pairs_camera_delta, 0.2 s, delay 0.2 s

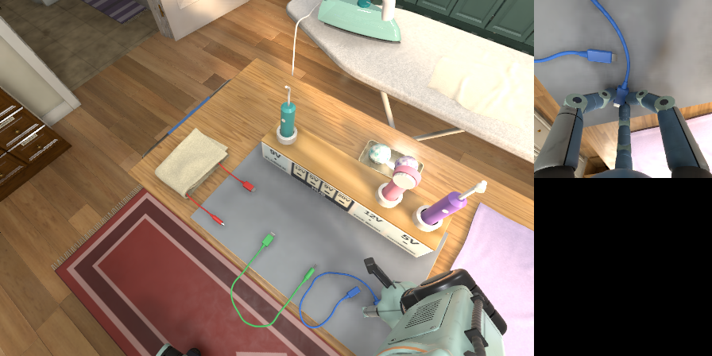R 250 278 561, 3 45 89, 99 -11 2, 15, tips 0 -19 147, 9 8 143, -12 10 145. Base. Camera 661, -3 -45 -89

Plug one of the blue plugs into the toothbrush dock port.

position x=+0 y=-7 z=-10 rotation rx=-0.1 ry=-1.8 rz=-3.5 grip=-15 thumb thumb_x=+0 thumb_y=+15 thumb_z=-7 index index_x=-1 index_y=-8 index_z=-2 middle middle_x=+7 middle_y=-14 middle_z=-7
